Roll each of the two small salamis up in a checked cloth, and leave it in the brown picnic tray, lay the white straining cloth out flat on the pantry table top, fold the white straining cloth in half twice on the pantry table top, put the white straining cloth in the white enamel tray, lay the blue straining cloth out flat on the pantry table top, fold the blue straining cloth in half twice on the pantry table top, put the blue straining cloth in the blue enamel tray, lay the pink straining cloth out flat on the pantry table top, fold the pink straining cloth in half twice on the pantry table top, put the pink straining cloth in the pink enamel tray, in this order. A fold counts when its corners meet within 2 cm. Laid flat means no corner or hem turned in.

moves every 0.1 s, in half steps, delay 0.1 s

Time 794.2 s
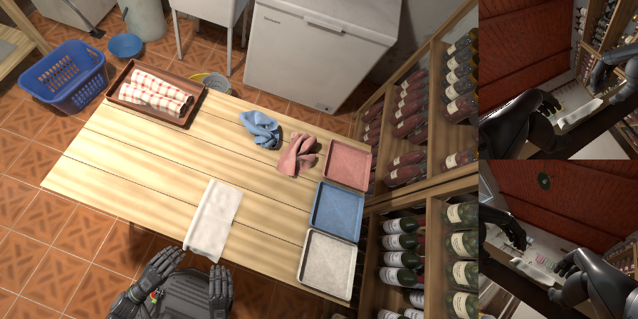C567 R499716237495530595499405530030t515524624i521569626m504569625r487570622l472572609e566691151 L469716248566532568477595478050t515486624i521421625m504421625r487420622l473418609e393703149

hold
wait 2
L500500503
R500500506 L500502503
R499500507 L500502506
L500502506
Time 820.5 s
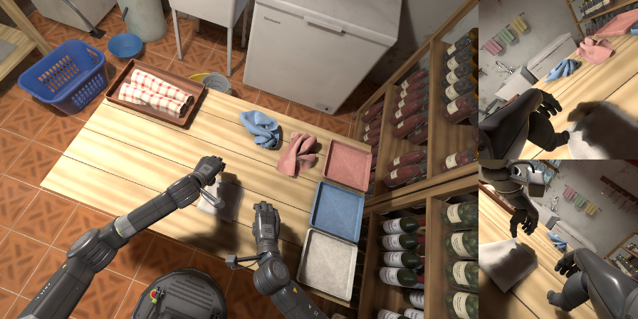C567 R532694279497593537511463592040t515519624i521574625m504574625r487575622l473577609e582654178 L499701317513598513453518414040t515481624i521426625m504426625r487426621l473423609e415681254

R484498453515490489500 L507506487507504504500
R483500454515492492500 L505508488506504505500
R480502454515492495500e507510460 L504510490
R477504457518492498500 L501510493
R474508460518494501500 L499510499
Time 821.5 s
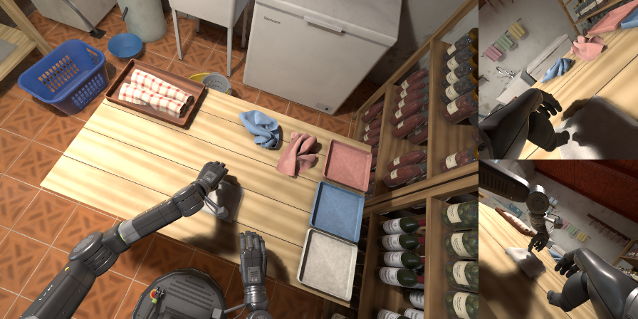C567 R521696258496577564497436577040t515519624i521574625m504574625r487575622l473577609e583664157 L501706315510598518450520416040t515481624i521426625m504426625r487426621l473423609e415684252

R472510463520494499500e494520468 L499510501
R470514464521496501500 L499504507
R468518467523496502500 L500502511
R466522469521496503500 L502498515
R466522472521498503500 L502498515
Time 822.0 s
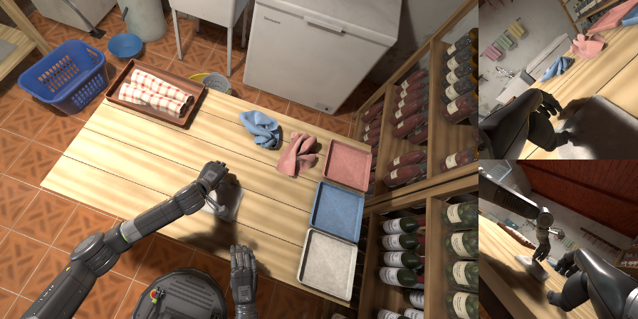C567 R514699249492564576494423564040t515519624i521574625m504574625r487575622l473577609e581671149 L502708317510598517450520416040t515481624i521426625m504426625r487426621l473423609e416684251

R466520472521498501500 L502496515
R466520472521498501500 L503496514
R468522470523498502500 L502498515
R466524472521498503500 L503500514
R469528477520498502500 L502500510
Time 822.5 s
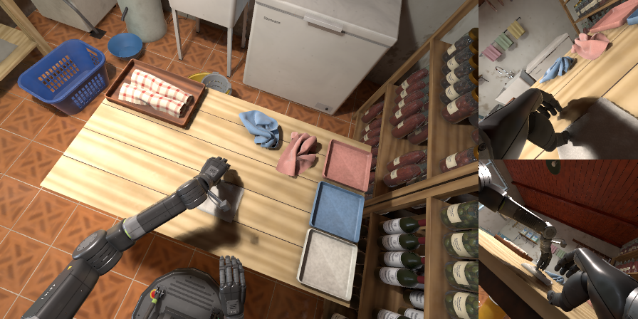C567 R506705242490548587495412548040t515519624i521574625m504574625r487575622l473577609e574681144 L503708321510598517450520416040t515481624i521426625m504426625r487426621l473423609e418682253

R470530483518498501500 L499500504
R473536486518500501500 L497502500
R474538487517500502500e471532514 L496502499
R480530489513500501500 L497502497
R486518495509500502500
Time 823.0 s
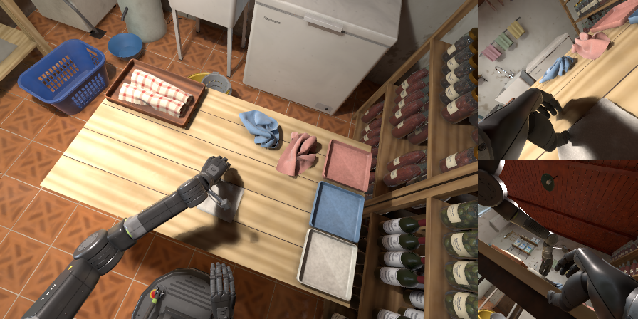C567 R499713238489533594496406533040t515519624i521574625m504574625r487575622l473577609e567689145 L503709321510598518450520416040t515481624i521426625m504426625r487426621l473423609e419681253

R493508499504500501500
R496504499
Lt499501500
hold
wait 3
R499498501 Lt500502500
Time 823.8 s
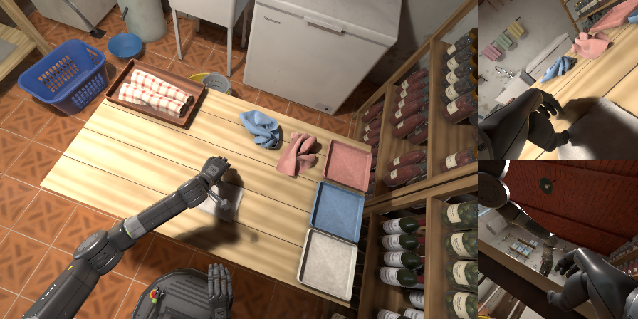C567 R498715238488531594497405530040t515519624i521574625m504574625r487575622l473577609e565692146 L503709321510598517450520416039t515480624i521426625m504426625r487426621l473423609e419681253

R497498503
hold
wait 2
L499490499t499502501
L497482497
L498472496e495490509
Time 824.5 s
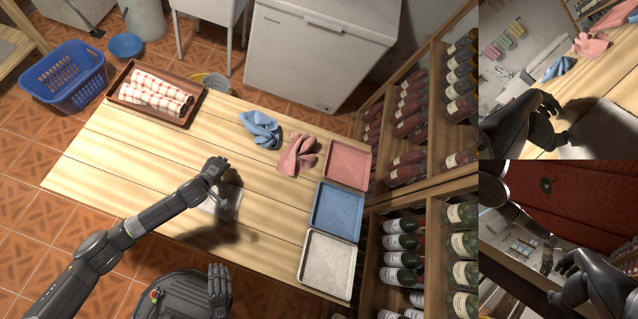C567 R498715238488531594497405530040t515519624i521574625m504574625r487575622l473577609e565692146 L503709321510598517450520416040t515480624i521426625m504426625r487426621l473423609e419681253

R499498499 L500470494t500499500
L501476484499498501500
L500488473494494503500
L501494466493492505500
L503498465493492505500
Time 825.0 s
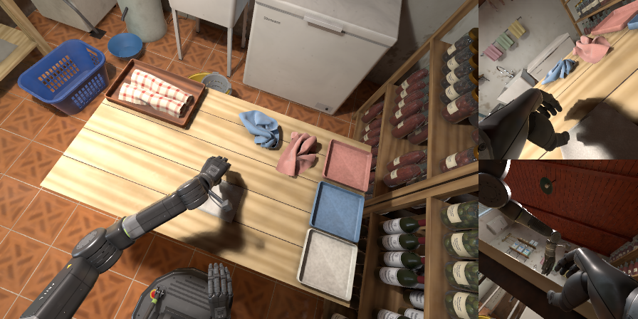C567 R498715238488531594497405530040t515519624i521574625m504574625r487575622l473577609e565692146 L503703318508598516452518414041t514481625i521426625m504426625r487426621l473423609e419680254

L503498465493494505500
L503498465492494503500
L503496465492492503500
L503498465492492503500
L501504466493492505500
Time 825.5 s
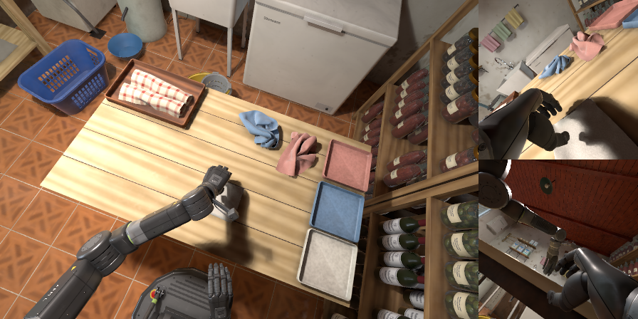C567 R498715238488531594497405530040t515519624i521574625m504574625r487575622l473577609e565692146 L504703309504599510457511410041t514481625i521426625m504426625r487426621l473423609e422682252

L502512469494492503500
L502518469496492502500
L502518472496492502500
L499514477496494502500
L501508484
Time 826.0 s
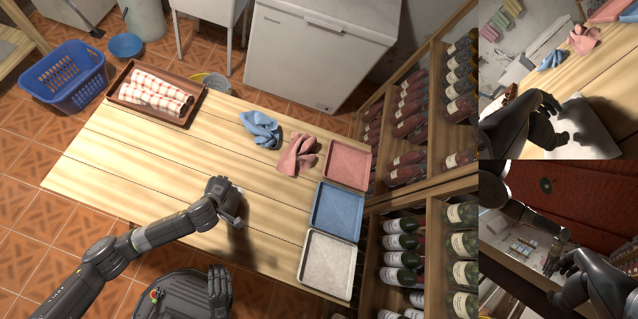C567 R498715238488531594497405530040t515519624i521574625m504574625r487575622l473577609e565692146 L505707301501600506463506407041t514481625i521426625m504426625r487426621l473423609e424684249

L500504492
hold
hold
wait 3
L496498502
hold
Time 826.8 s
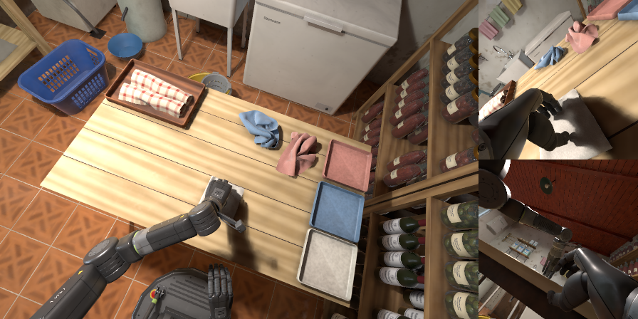C567 R498715238488531594497405530040t515519624i521574625m504574625r487575622l473577609e565692146 L505708299501600504464504407041t514481625i521426625m504426625r487426621l473423609e424685248

L496498502
hold
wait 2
L499504501
L499510501
L500514500
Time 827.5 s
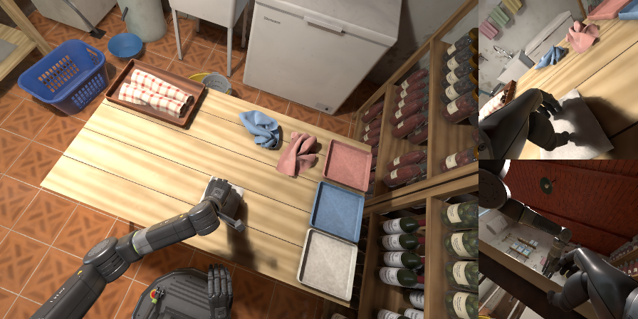C567 R498715238488531594497405530040t515519624i521574625m504574625r487575622l473577609e565692146 L505708299501600505464505407041t514481625i521426625m504426625r487426621l473423609e424685248

L500512500
L499508501
L497504500t501499500
hold
hold
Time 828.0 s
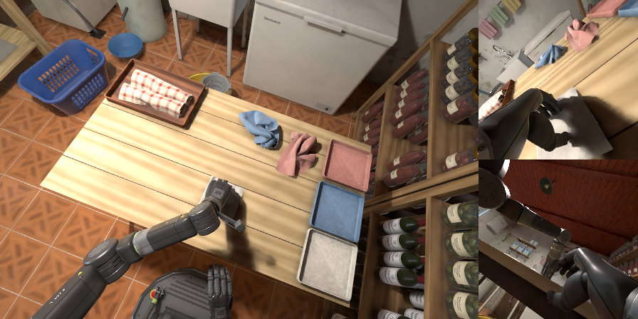C567 R498715238488531594497405530040t515519624i521574625m504574625r487575622l473577609e565692146 L505710299501600504464505407041t514481625i521426625m504426625r487426621l473423609e424686247

L494502492500498500500t502499499
L492502482
L489502471e484510496
L486502465
L483502462t501502501
L483500462
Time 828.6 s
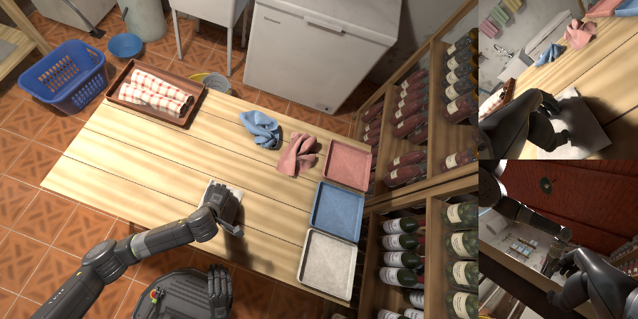C567 R498715238488531594497405530040t515519624i521574625m504574625r487575622l473577609e565692146 L503711294501600505465505406038t516478623i521426625m504426625r487426621l473423609e422688246

L483500462t500503501
L484502464499498501500t500504501
L484502464
L483502462t499504501
L483502462
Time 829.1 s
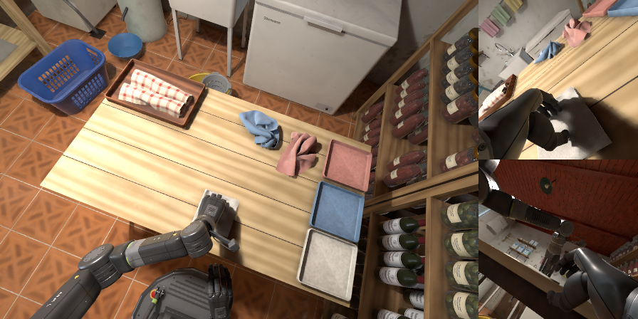C567 R498715238488531594497405530040t515519624i521574625m504574625r487575622l473577609e565692146 L500711285501600504466504406038t516479624i521426626m504426625r487426621l473423609e418692243

L483502462t499504500
L483502462500498500500
L484502464
L484502464
L486502462
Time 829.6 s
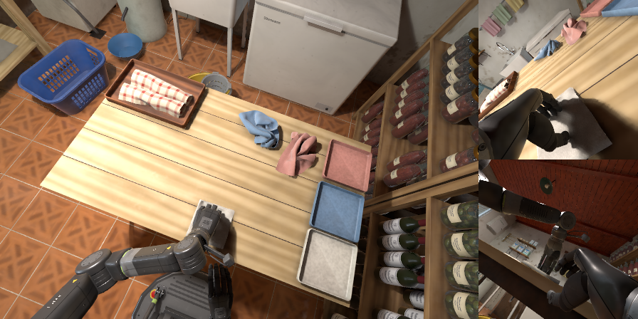C567 R498715238488531594497405530040t515519624i521574625m504574625r487575622l473577609e565692146 L496710275501600504467504406040t515481624i521426625m504426625r487426621l473423609e415695240

L484502461
L484502464t501502501
L486502471e490506493
L491502481
hold
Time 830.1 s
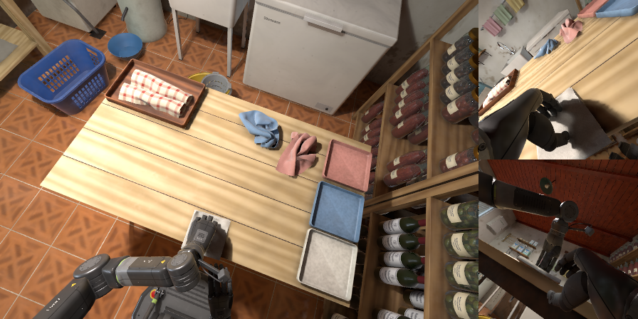C567 R498715238488531594497405530040t515519624i521574625m504574625r487575622l473577609e565692146 L493710266501600505467505406040t515481625i521426625m504426625r487426621l473423609e413698237

hold
L497502500
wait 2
Lt500503500
L497496500501500499500
L494482500504502498500
L490470499510506495500
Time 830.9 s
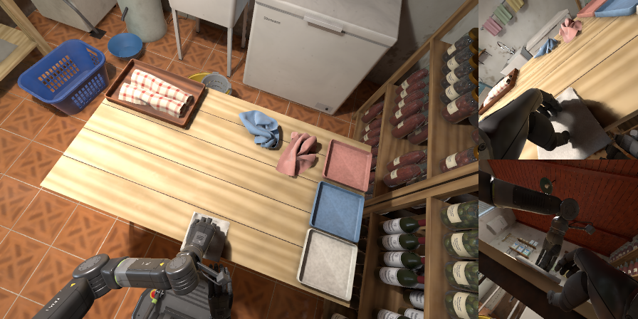C567 R498715238488531594497405530040t515519624i521574625m504574625r487575622l473577609e565692146 L492710265501600504467504406041t515481625i521426625m504426625r487426621l473423609e413698237

L483466498515510492500t500499500
L473472497521514489500t500498500
L464480494525516488500
L460488493526518486500
L460490493526520486500
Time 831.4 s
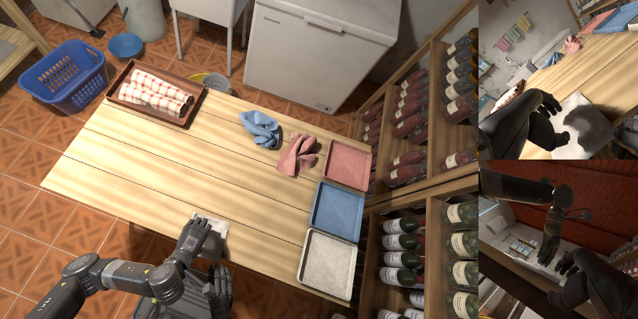C567 R498715238488531594497405530040t515519624i521574625m504574625r487575622l473577609e565692146 L488703265509598519459521411041t515482625i521426625m504426625r487426621l473423609e403698237

L460492493525520485500
L461492492525520485500e400486487
L464494492526518483500
L470498488528518482500
L474506481526516481500
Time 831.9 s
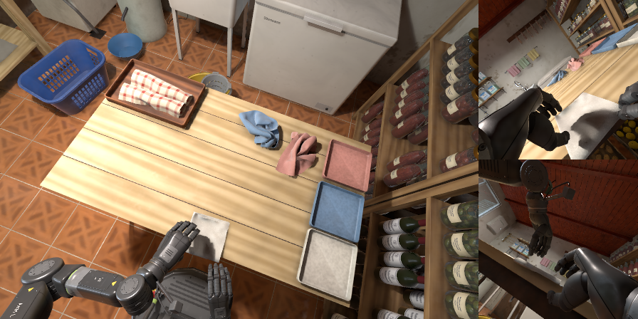C567 R498715238488531594497405530040t515519624i521574625m504574625r487575622l473577609e565692146 L478701263526589538450546427040t515481625i521426625m504426625r487426621l473423609e379696234

L478512477525516479500
L481514477523514478500
L482516478525514476500
L482514478525514476500
L483516477525514476500e455492445
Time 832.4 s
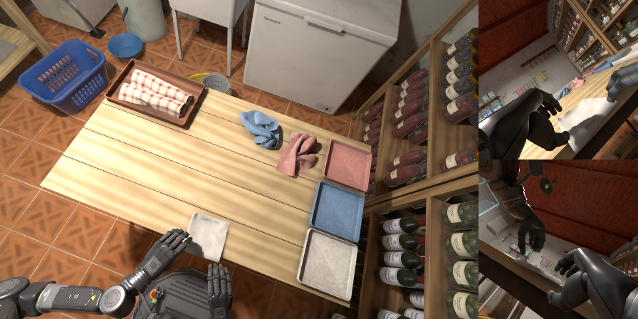C567 R498715238488531594497405530040t515519624i521574625m504574625r487575622l473577609e565692146 L474703259545574550451567445040t515481625i521426625m504426625r487426621l473423609e360694221

L483518477525512476500
L486526479525510476500
L489534479525506476500
L492540479523504475500
L496536480522502476500
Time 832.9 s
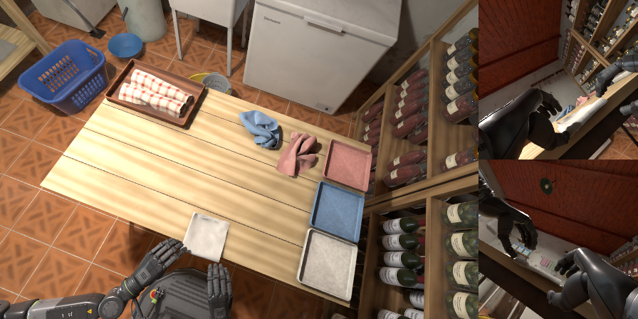C567 R498715238488531595497405530040t515519624i521574625m504574625r487575622l473577609e565692146 L470708252565548559464588468040t515481625i521426625m504426625r487426621l473423609e353694208

L498526487516502482500
L500514492509502490500
hold
L501500501501500499500
hold
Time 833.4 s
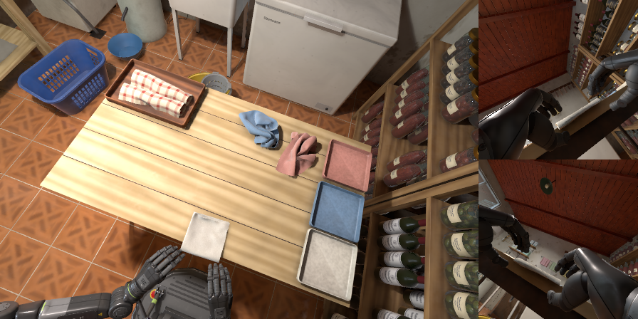C567 R498715238488531595497405530040t515519624i521574625m504574625r487575622l473577609e565692146 L469714249571532563475595480040t515481625i521426625m504426625r487426621l473423609e355696208

hold
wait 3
L503502503
hold
hold
hold
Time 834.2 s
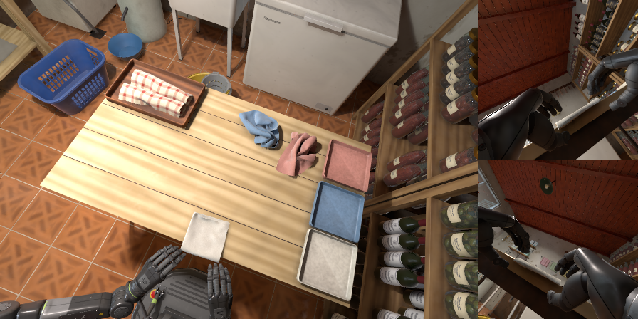C567 R498715238488531595497405530040t515519624i521574625m504574625r487575622l473577609e565692146 L470714249571531563476595480040t515481625i521426625m504426625r487426621l473423609e356696208

R500500508 L505498507
R499498516 L510498512
R497496524 L518500519
R495496528 L521500522
R496496531 L522500523
R496496531 L522500520
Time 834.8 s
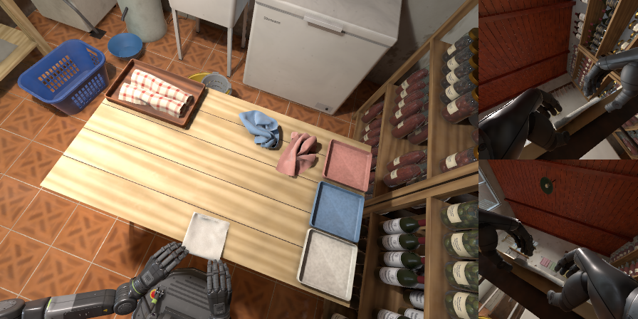C567 R497714242488531595497405530040t515519624i521574625m504574625r487575622l473577609e564693149 L473714252571531563476595480040t515481625i521426625m504426625r487426621l473423609e359698209

R497494530 L521496519
R497492527 L518492516
R498490517 L512490511
R499490507 L506490505
R501492501
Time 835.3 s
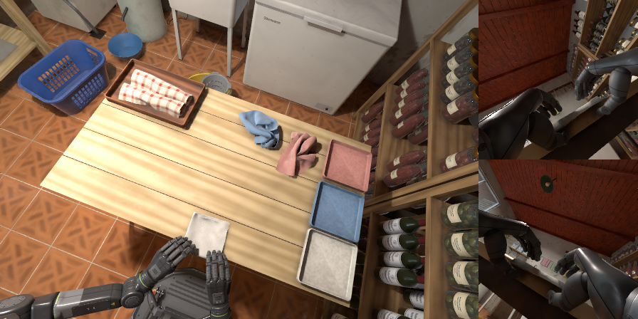C567 R496713249488531595497405530040t515519624i521574625m504574625r487575622l473577609e562694153 L477713256571531563476595480040t515481625i521426625m504426625r487426621l473423609e363700211

hold
hold
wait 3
R501502501
hold
hold
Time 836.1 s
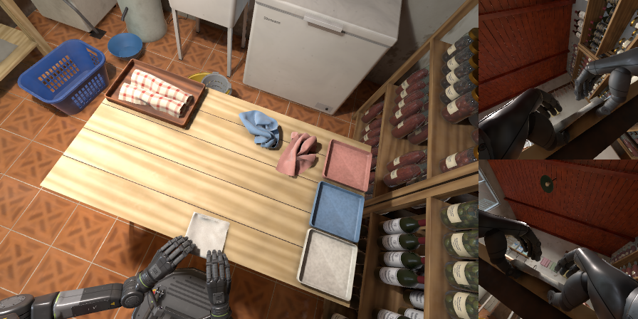C567 R496712249488531594497405530040t515519624i521574625m504574625r487575622l473577609e563694152 L477712256571531563476595480040t515481625i521426625m504426625r487426621l473423609e363700211

hold
Rt500505500i500495500m500495500r500495500l500494500 Lt500494500i500505500m500505500r500504500l500505500
R501498501 L500498503
Ri500495500m500495500r500495500l500494500 Lt500494500i500505500m500505500r500504500l500505500
Rt500504500i500495500m500495500r500495500l500495500 Lt500494500i500506500m500505500r500504500l500505500
Ri500495500m500495500r500495500l500495500 Lt500495500i500505500m500505500r500504500l500505500
Rt500503500i500495500m500494500r500495500l500495500 Lt500494500i500506500m500505500r500504500l500505500
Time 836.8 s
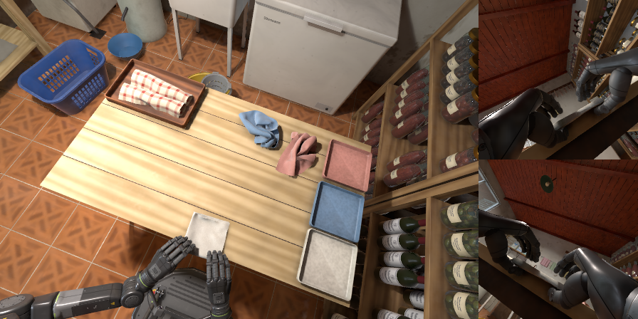C567 R496712249488531594497405530029t515524624i521568625m504568626r487569622l473570609e563694152 L477712256571531563476595480028t515475625i521432626m504432625r487430621l473429609e362700211

R500500503t500504500i500495500m500494500r500495500l500495500 Lt499494499i500506500m500505500r500504500l500505500
Rt500504500i500495500m500494500r500495500l500496500 Lt499494499i500506500m500505500r500504500l500505500
Rt500504500i500495500m500494500r500495500l500496500 Lt499493499i500506500m500505500r500504500l500505500
Rt500504500i500495500m500494500r500494500l500496500 Li500506500m500505500r500504500l500505500
Rt500504500i500495500m500494500r500494500l500496500 Lt499494500i500506500m500505500r500504500l500505500
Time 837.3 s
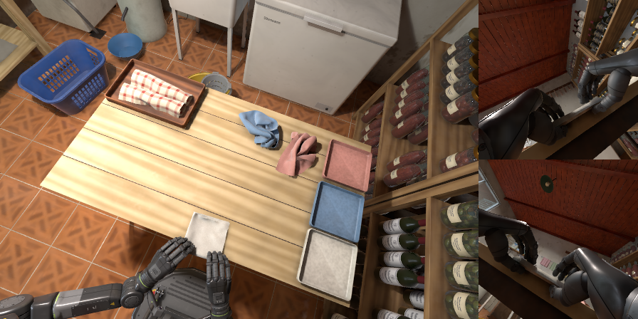C567 R496712249488531595497405530015t515529624i521560625m504559626r487561622l473563609e563694153 L477712256571532563476595480014t516470625i521441626m504440625r487437621l473437609e362700211

Rt500504500i500495500m500494500r500494500l500496500 Lt499494500i500506500m500505500r500504500l500505500
Rt500504500i500494500m500494500r500494500l500496500 Lt499493499i500507499m500505500r500504500l500505500
Rt500504500i500494500m500494500r500494500l500496500 Lt499491499i500507499m500505500r500504500l500505500
Rt500505500i500494499m500494499r500494500l500496500 Lt499490499m500505500r500504500l500505500
Rt500506500i500493498l500496500 Lm500506500r500505500l500505500
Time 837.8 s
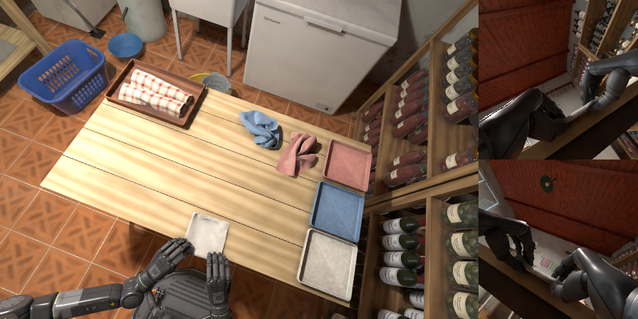C567 R496712249488530595497405530003t515534625i521553626m504551626r487552622l473557609e563694153 L477712256571532563475595480003t516466626i522449626m504447626r487443621l473445609e362700211

R503500503l500496500 L503498506t499490498m500501499r500505500l500505500
Rt500510497i499494498m501495497l500495500 Lt500483495i498508497m500504498r500508500
R502500504t501517494i499490496m501492496 Lt501474491i498513495m501506497
Rt502524490i498486494m501490495 Lt502468487i498516493m501508496
R502498504t501522492i498487495m501491496
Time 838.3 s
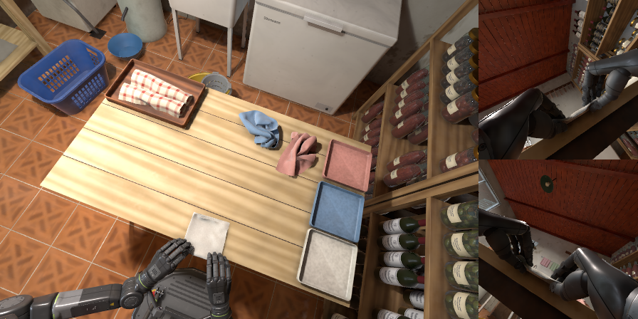C567 R496712249488531594496405530001t516535625i521551626m504550627r487548622l473550609e563694152 L477712256571532563475595480000t516465626i521450626m504450626r487452622l473451609e362700211

Rt502524491i498487494 L503496506
Rt502526490i499485494m501490495
R504500504
hold
hold
Ri497485494
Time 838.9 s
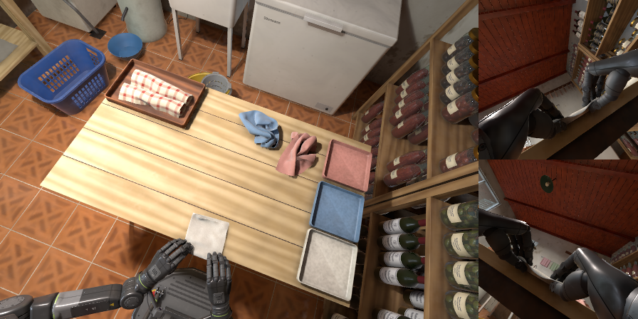C567 R496711249488531594497405530000t516535625i523550626m504550627r487548622l473549609e563694152 L477712255571532563475595480000t516463626i518449626m505450625r487453621l473451609e362700211

hold
Rt502527489
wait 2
R503492503497500500500 L503490508497498500500
R502482504493500502500 L502480510494498500500
R503472506492500503500 L503470514492500503500
R505468510490500505500 L504466517490500505500
R506464514489500503500 L506464514489500503500t502473490i502516494m500506497
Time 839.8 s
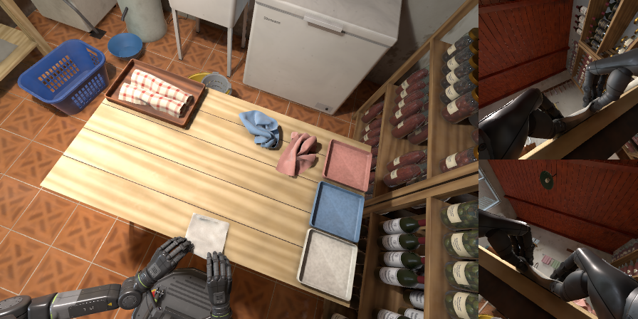C567 R497708249488535593498406535000t516535625i523550626m504550627r487548622l473549609e564693152 L478708257570536561474593475000t516463626i518448626m505450625r487453621l473451609e362699211

R508464515487500505500t501525490i497487494 L505464515489500503500t502471488i501517493e501504487
R506464517487500505500t501527489i496486494 L506466517487500505500t502474490i501516494e504506490
R508464518487500505500t500520493i496490496m500492496 L506466517487500505500t500481493i498511496m500504498
R506468520489500503500t500514496i496493497m500494497 L508468518490500505500t498483494i495508497m500503498
R508470521490500505500i498492497 L508468521490500505500
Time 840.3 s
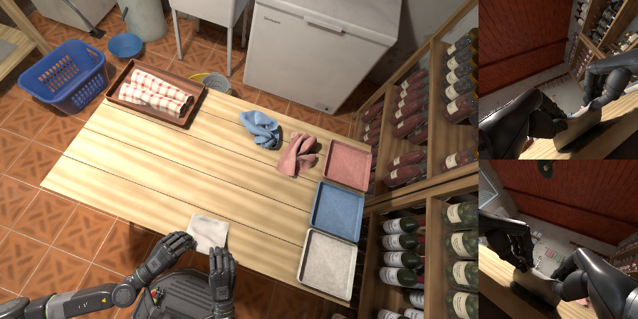C567 R498699253486544589502411545000t515535625i522550626m503549627r487548622l473549609e567690153 L479699261569545557471589466000t517464626i524450626m504450626r487453621l473451609e362700209

R509470522492500503500e514484521 L508470524490500505500t500482494i498510496m501504498
R511472524492500503500 L507472525492500503500t500483494m501504498
R511472526490500505500 L508472527492498503500t500482494
R511472526490500505500i499491497 L509474525489498503500t500483495
R511470524492500503500t501517494i499490496m501494497 L508472524489500503500t500481494i497512496
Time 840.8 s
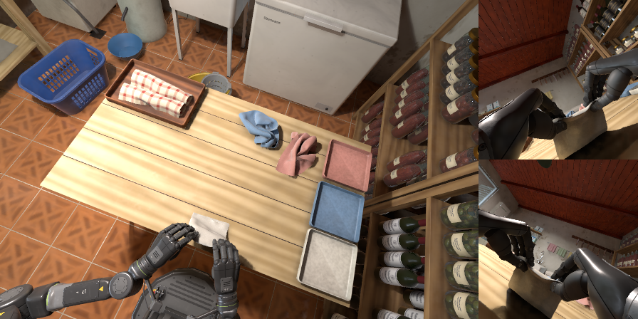C567 R501693259484551585505415552000t515535625i521550626m503549627r487548622l473549609e570686157 L482692267567551554468585458000t517463626i523449626m504450626r487453621l473451609e364698217

R509470522490500502500t501519493i499489495m501493496 L508470524492500503500t500479493i497513495m500505498
R509470522490500502500t501514495i499491496m501494497 L508470524492500503500t500484495i498511496m500504498
R509470522492500503500t501515495i498490496 L508470524490500505500t500481494i499512496
R509470522492500503500t501517495i498489496 L508470524490500505500t501479492i499513495m500505497
R509470519492500503500t501520493i498487495m501493496 L508468524492500503500t501477491i498514494m500506497
